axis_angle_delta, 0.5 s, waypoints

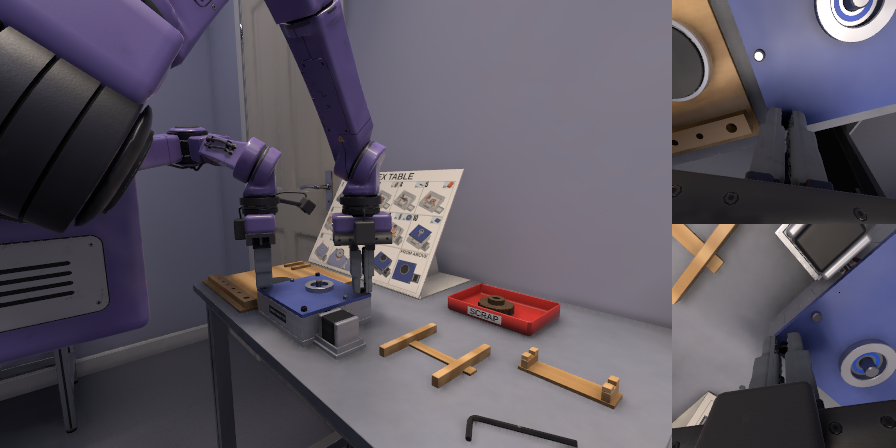R 460 -83 70, 0 0 -100, -83 56 0, 9. L 344 56 71, 0 0 -100, -46 -89 0, 8. Base. Camera 86 -498 253, 61 78 -14, 79 -62 -2

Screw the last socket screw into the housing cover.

right position: 0.0 0.0 -0.1; rotation: 0.00 0.00 1.00 71.3; gripper: 2.4
left position: 0.0 0.0 -0.1; rotation: 0.00 0.00 1.00 71.5; gripper: 1.8
base: 0.0 0.0 0.0
